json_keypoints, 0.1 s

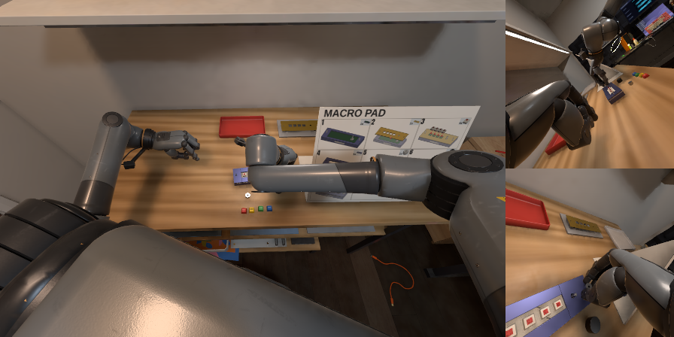R 495 86 42, 0 0 -100, 90 -44 0, 8, tips 17 34 124, 25 59 124, 6 58 124, -13 40 63. L 420 359 66, 25 -47 -85, -40 75 -53, 0, tips 23 -44 81, 23 -47 124, 6 -44 75, -13 -41 67. Head 22 56. Camera 116 27 595, 52 21 -83, 37 -93 0
{"right": {"points": [495.1, 86.5, 162.1, 482.1, 92.3, 42.1, 507.5, 79.9, 42.1], "thumb": [16.9, 34.0, 123.6], "index": [24.6, 59.1, 124.4], "middle": [5.6, 58.4, 124.5], "ring": [-13.2, 40.4, 62.6]}, "left": {"points": [389.5, 415.3, 167.6, 415.7, 366.7, 60.5, 423.8, 351.8, 71.1], "thumb": [23.2, -44.1, 80.6], "index": [23.4, -46.8, 123.7], "middle": [5.6, -44.0, 74.6], "ring": [-13.1, -40.6, 66.9]}, "head": [0.382, 0.978]}

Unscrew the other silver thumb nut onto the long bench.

{"right": {"points": [494.5, 85.5, 163.0, 484.5, 87.1, 43.0, 504.1, 82.9, 43.0], "thumb": [17.9, 43.0, 120.6], "index": [24.6, 55.6, 123.1], "middle": [5.6, 55.0, 122.7], "ring": [-13.2, 40.4, 59.6]}, "left": {"points": [389.6, 414.9, 167.7, 415.8, 366.4, 60.7, 423.9, 351.5, 71.3], "thumb": [23.4, -43.8, 80.6], "index": [23.7, -46.3, 123.5], "middle": [5.6, -43.6, 75.2], "ring": [-13.2, -40.6, 66.8]}}
